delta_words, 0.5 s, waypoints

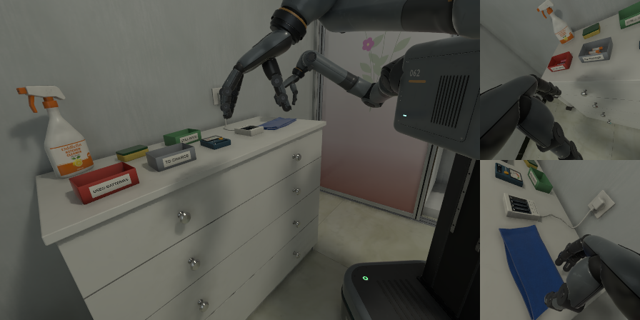R 227 138 1138, 0 100 -1, -100 0 7, 50, tips 17 14 124, 27 80 125, 6 80 125, -16 80 121. L 30 60 454, 0 100 0, 100 0 -3, 96, tips 17 13 122, 29 -106 123, 6 -107 125, -18 -107 121. Camera 390, -3 35 94, 100 9 0

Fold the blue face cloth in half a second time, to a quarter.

R right 11 up 2 away 16 ccw 11 close 1t500500500i500500500m500500500r500501499 L right 0
